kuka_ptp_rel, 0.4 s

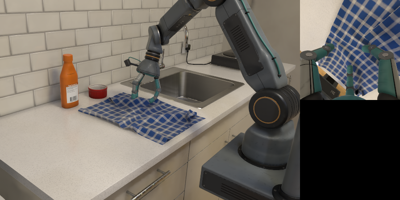R joints 7 32 100 9 62 45, 560 22 1000, 2 34 -94, 8 -94 -34, 75, tips 0 -52 147, 37 21 147, -37 21 147. Torso joints 536. Camera -139 882 1412, 56 -74 -36, -78 -62 5

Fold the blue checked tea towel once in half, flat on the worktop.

PTP_REL {A1 2.22, A2 -1.85, A3 6.12, A4 16.27, A5 -13.54, A6 -20.50}
GRIP(58.1)
SET_thumb({thumb_x 0.0, thumb_y 4.4, thumb_z -0.1})
SET_index({index_x -4.1, index_y -2.3, index_z -0.9})
SET_middle({middle_x 4.1, middle_y -2.3, middle_z -0.9})
